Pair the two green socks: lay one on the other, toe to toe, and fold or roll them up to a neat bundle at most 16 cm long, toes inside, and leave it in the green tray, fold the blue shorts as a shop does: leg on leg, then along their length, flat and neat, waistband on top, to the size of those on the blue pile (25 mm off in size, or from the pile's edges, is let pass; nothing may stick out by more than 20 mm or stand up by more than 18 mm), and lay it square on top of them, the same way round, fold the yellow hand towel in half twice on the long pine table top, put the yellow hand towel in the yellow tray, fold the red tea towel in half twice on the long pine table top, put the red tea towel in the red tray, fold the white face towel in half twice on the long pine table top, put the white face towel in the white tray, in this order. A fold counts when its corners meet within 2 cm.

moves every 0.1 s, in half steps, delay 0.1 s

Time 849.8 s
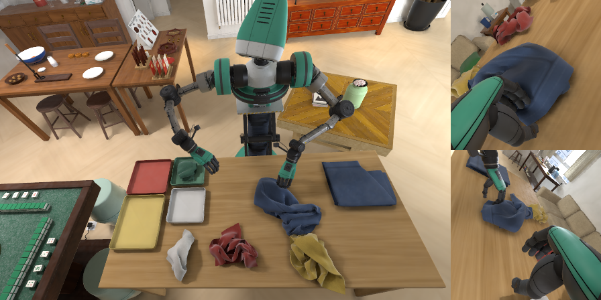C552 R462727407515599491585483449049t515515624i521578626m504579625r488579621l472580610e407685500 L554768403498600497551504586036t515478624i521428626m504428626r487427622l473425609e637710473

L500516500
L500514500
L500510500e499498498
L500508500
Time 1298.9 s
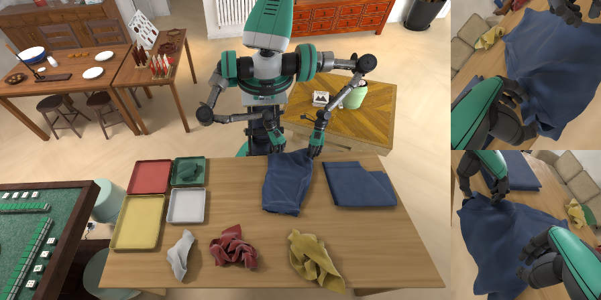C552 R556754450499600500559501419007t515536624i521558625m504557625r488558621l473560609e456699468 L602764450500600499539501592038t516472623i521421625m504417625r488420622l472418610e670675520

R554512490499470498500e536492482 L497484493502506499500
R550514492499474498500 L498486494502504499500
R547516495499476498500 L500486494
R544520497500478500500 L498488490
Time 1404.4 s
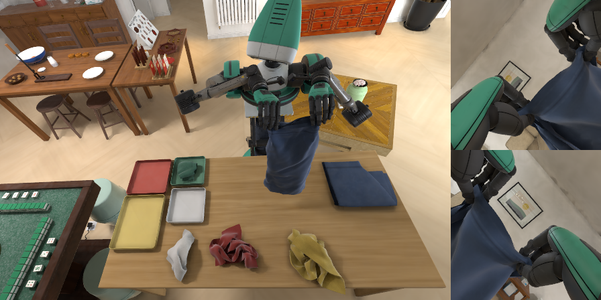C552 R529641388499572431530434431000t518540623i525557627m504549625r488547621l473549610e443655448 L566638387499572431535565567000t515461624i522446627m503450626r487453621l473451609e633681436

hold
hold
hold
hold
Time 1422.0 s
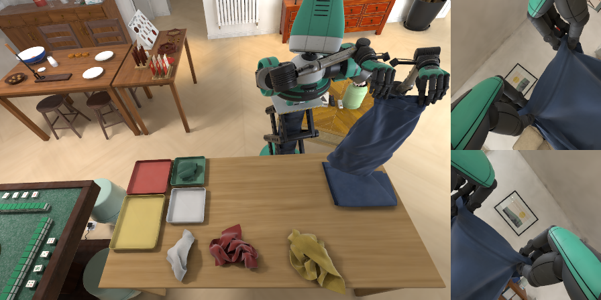C552 R628635411489567427521429432000t518540623i526557627m504549625r488547621l473549610e546628440 L664641406488567426543570557000t515461624i522446627m503450626r487453621l473451609e706699487

hold
hold
hold
hold
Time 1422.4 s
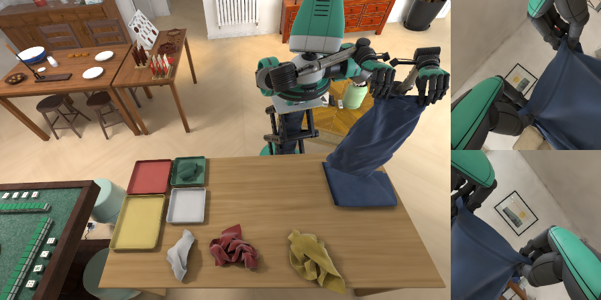C552 R628635411489567427521429432000t518540623i526557627m504549625r488547621l473549610e546628440 L664641406488567426543570557000t515461624i522446627m503450626r487453621l473451609e706699487

hold
hold
hold
hold
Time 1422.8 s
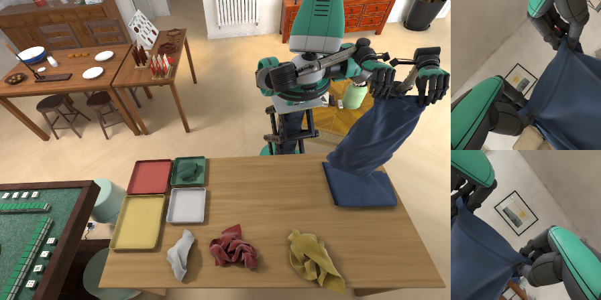C552 R628635411489567427521429432000t518540623i526557627m504549625r488547621l473549610e546628440 L664641406488567426543570557000t515461624i522446627m503450626r487453621l473451609e706699487

hold
hold
hold
R502498506 L501498504
R505498509497500499500e504486511 L505498509497500499500
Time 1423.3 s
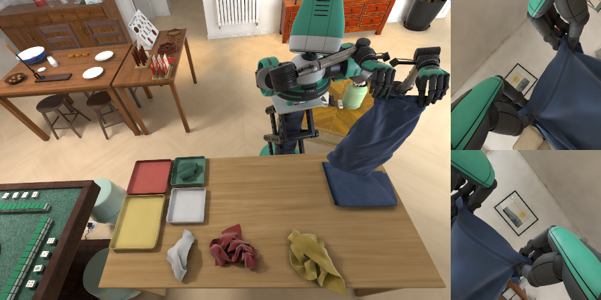C552 R628635411489567427521429432000t518540623i526557627m504549625r488547621l473549610e546628440 L664641406488567426543570557000t515461624i522446627m503450626r487453621l473451609e706699487

R511498517496500500500e508478516 L511500517496500500500
R514500525494500500500e513478519 L515502524494500500500
R518502530494500500500e520474525 L519502529494500500500
R522506530494500502500e522472530 L519504529494500500500
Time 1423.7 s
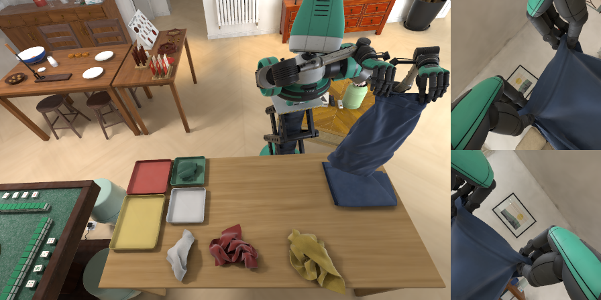C552 R630635415489564424521427435000t518540623i526557627m504549625r488547621l473549610e548625442 L667641409488564424543572554000t515461624i522446627m503450626r487453621l473451609e706701490

R521504528494500502500e523470532 L521504526494500502500
R520506525494500500500e523472532 L520506525494500502500
R518506521494500500500e521476528 L518506521494500500500
R516508520494500502500e521484522 L516508520496500500500
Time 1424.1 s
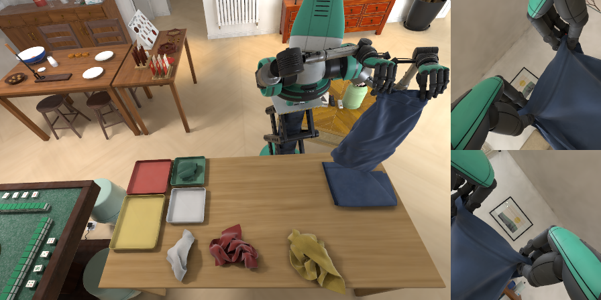C552 R635637420488561421521424438000t518540623i526557627m504549625r488547621l473549610e553619449 L672643415488560421542575551000t515461624i522446627m503450626r487453621l473451609e705706494

R515508518494500502500e518488521 L514508516496500500500
R514510514496500500500e518490519 L516510513496500501500
R512512510e515496511 L512512510496500501500
R510510509497500499500 L512512508
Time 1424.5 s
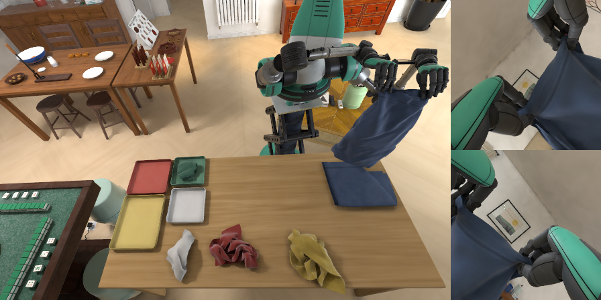C552 R638639423488558419522422441000t518540623i526557627m504549625r488547621l473549610e557616453 L675645418487558419542577548000t515461624i522446627m503450626r487453621l473451609e702712497

R509512507496500501500 L508512505497500499500
R507512506 L506512504
R506512504 L506512504
R503512503 L503514503
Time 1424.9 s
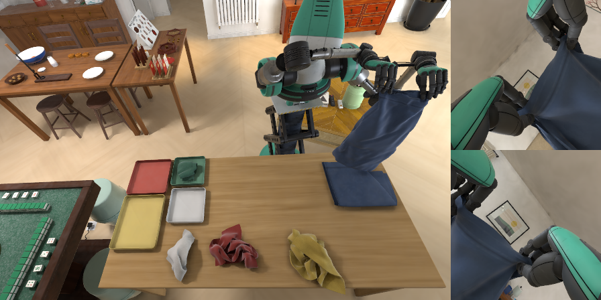C552 R640641424487556418522421442000t518540623i526557627m504549625r488547621l473549610e560616454 L677648419488556418542578547000t515461624i522446627m503450627r487453621l473451609e700715499

R503512501 L503514501498500501500
R500514500 L502514499
R498516494 L499516496
R498518488 L497520491502500499500
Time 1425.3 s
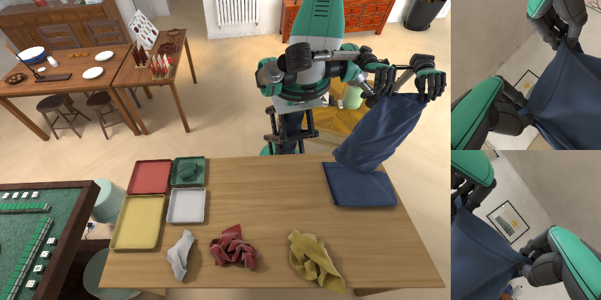C552 R641645424487556418522421442000t518540623i526557627m504549625r488547621l473549610e561617454 L677651419487556418542578546000t515461624i522446627m503450627r487453621l473451609e698719501

R497522482502500499500 L496522482504500499500
R496524478504500499500e494518479 L495522476
R495524474 L495524474504500499500
R494524472504500499500 L497526474
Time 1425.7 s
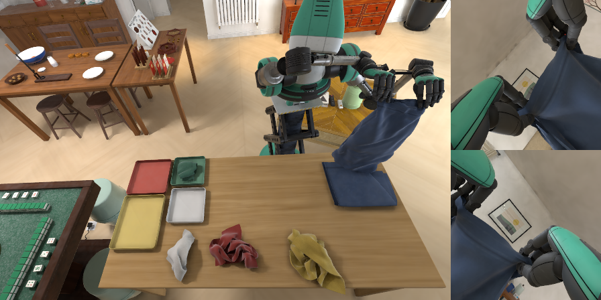C552 R640650420487558419522422441000t518540623i526557627m504549625r488547621l473549610e561620451 L677656415488557419542577548000t515461624i522446627m503450627r487453621l473451609e696721501

R494522472 L496524472504500500500
R494522472504500500500e489522476 L494522472
R494522468e488532468 L495522470504500499500
R493524464504500499500e487538464 L496524465504500499500
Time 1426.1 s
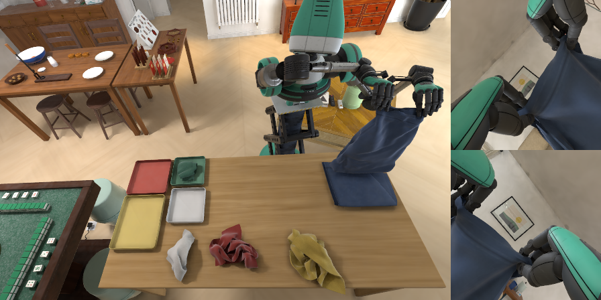C552 R639655414487560421522424439000t518540623i526557627m504549625r488547621l473549610e559624447 L676661409488560421542575550000t515461624i522446627m503450626r487453621l473451609e695721501

R492524462504500499500 L494524462504500499500
R492524462506500498500 L492526462504500500500
R492524462 L492524462504500500500
R495526463504498499500 L492524462504500499500
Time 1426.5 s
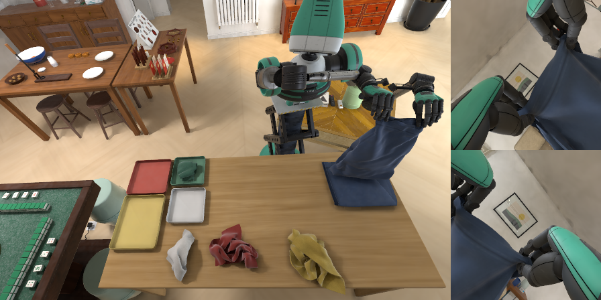C552 R638660406488563423521426436000t518540623i526557627m504549625r488547621l473549610e557630441 L674667401488563423543573553000t515461624i522446627m503450626r487453621l473451609e694721499

R495524463504498500500 L494524462504500499500
R493524464504500500500 L495524463504500499500
R493524464504500499500 L493522464504500499500
R493524464506500498500 L493524464504500499500
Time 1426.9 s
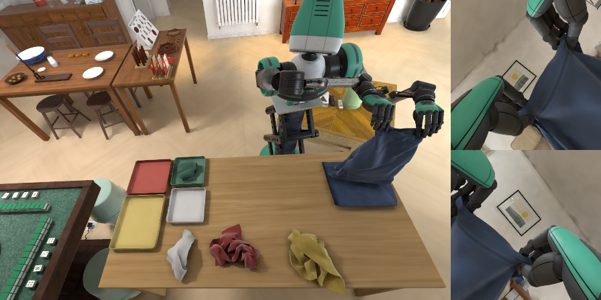C552 R637666398488565425521428434000t518540623i526557627m504549625r488547621l473549610e554634438 L673672392488565425543571555000t515461624i522446627m503450626r487453621l473451609e694720496

R493524464 L495524463504500499500
R493524464504500499500 L494524466504500500500
R492524467504500499500 L494524466
R494524466504500499500 L494524466502500499500
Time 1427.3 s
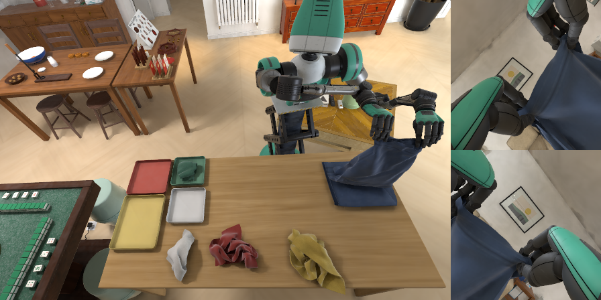C552 R635672390489568427520430432000t518540623i526557627m504549625r488547621l473549610e552638436 L672678385488568427544569558000t515461624i522446627m503450626r487453621l473451609e692720493

R494526466504500499500 L494526466504500499500
R494524466 L494526466
R493526464502498499500 L494526466502498499500
R493526464502500499500 L494526466502498499500
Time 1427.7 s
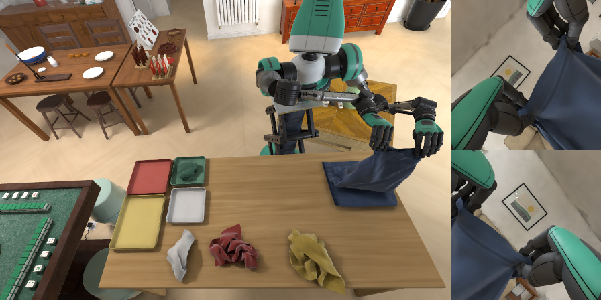C552 R634678383489569429520431430000t518540623i526557627m504549625r488547621l473549610e550642433 L670684377489569429544568559000t515461624i522446627m503450626r487453621l473451609e690720489

R494526466504500500500 L492524467502500499500
R496524467 L494524468502500499500
R494526468502500499500 L496526467502500499500
R493526469 L496524467502500499500e483500478
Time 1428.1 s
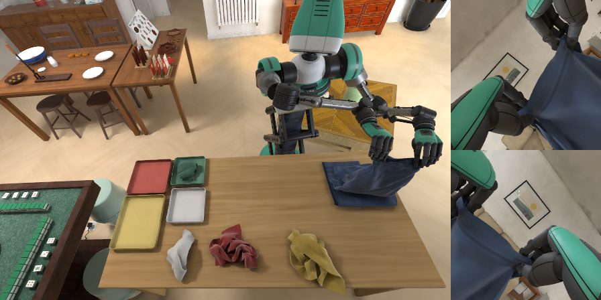C552 R633684375489571430520433428000t518540623i526557627m504549625r488547621l473549610e549646432 L669690370489571430544566561000t515461624i522446627m503450626r487453621l473451609e688719486

R494522472502500499500 L493522470502500499500
R495518476 L495518476
R496512484e500500500 L496512484
R499508492e498498501 L497508493
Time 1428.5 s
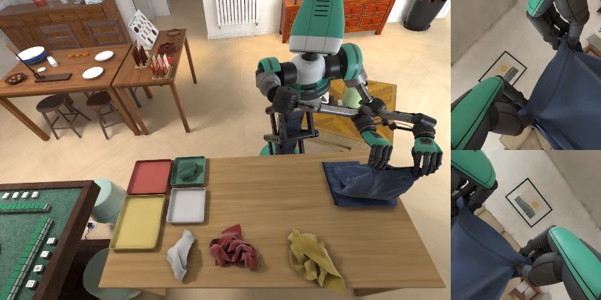C552 R632688369489572431520434428000t518540623i526557627m504549625r488547621l473549610e549649431 L668694364489572431544565561000t515461624i522446627m503450626r487453621l473451609e685719482

L499502498500500500500
hold
hold
hold
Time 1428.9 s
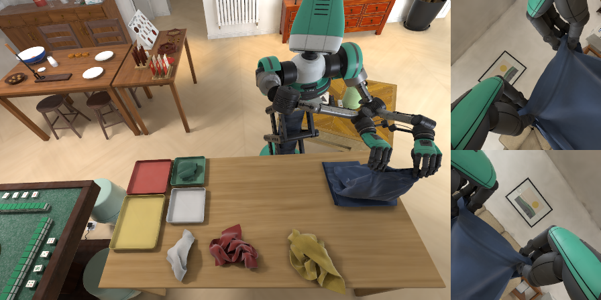C552 R632689369489572431520434428000t518540623i526557627m504549625r488547621l473549610e549649431 L668695363489572431544565561000t515461624i522447627m503450626r487453621l473451609e684719482

hold
hold
R499496503 L501498502
L501498502
R501498502 L501498502
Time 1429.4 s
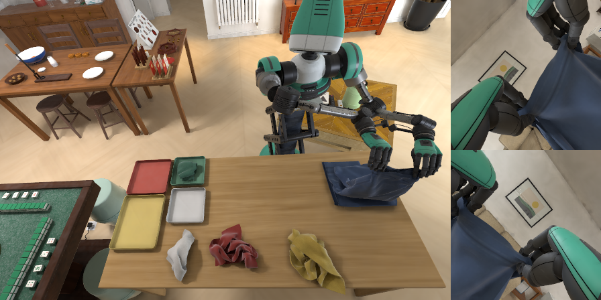C552 R632689369489572431520434428000t518540623i526557627m504549625r488547621l473549610e549649431 L668695363489572431544565561000t515461624i522446627m503450626r487453621l473451609e685719482

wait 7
R499500498 L499500498
R498502494 L499504496
R498508488 L498508490
R496512482500498500500 L496512482
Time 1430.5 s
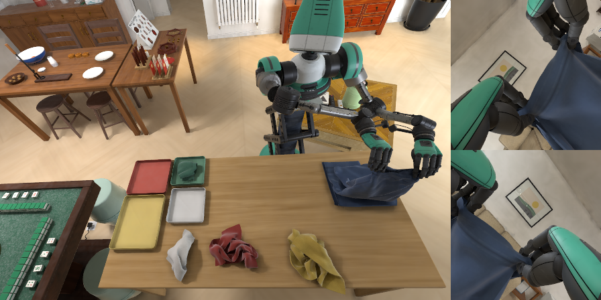C552 R632690368489572431520434428000t518540623i526557627m504549625r488547621l473549610e549649431 L668696362489572431544565561000t515461624i522446627m503450626r487453621l473451609e684719481

R495518476 L495516476500498500500
R494522472 L495520474
R493524470 L494522472
R494522472 L496522472
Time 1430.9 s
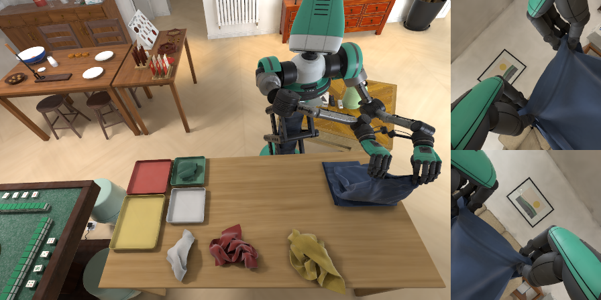C552 R631694362490572431521434428000t518540623i526557627m504549625r488547621l473549610e549652430 L667700357490572431544565562000t515461624i522447627m503450626r487453621l473451609e682718479

R496522472500498500500 L496522472
R496522472e501512497 L494522472500498500500
R493522470e504510499 L494520472
R493522470 L494520472
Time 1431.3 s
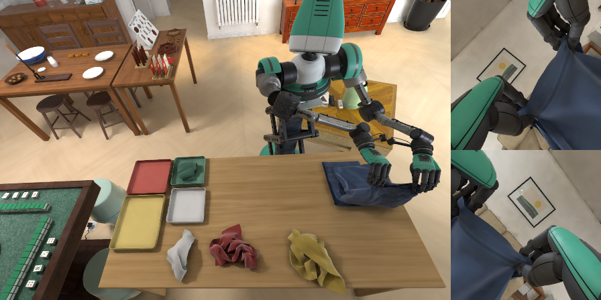C552 R630699356490572431521434428000t518540623i526557627m504549625r488547621l473549610e549655429 L666705351490572432543565562000t515461624i522447627m503450626r487453621l473451609e680718475

R493516470499498498500 L497512474497498499500
R495528474 L495526476
R493522470 L495520474
R496522472 L496520472500498500500
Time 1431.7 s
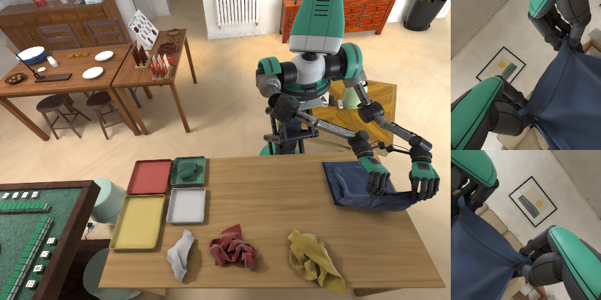C552 R629704350491572431522434428000t518540623i526557627m504549625r488547621l473549610e550659429 L665709345491572431543565562000t515461624i522447627m503450626r487453621l473451609e677716472

R496522472500498500500 L496520472
R496522472 L495520474
R495518474 L496516478
R495514481 L497514480
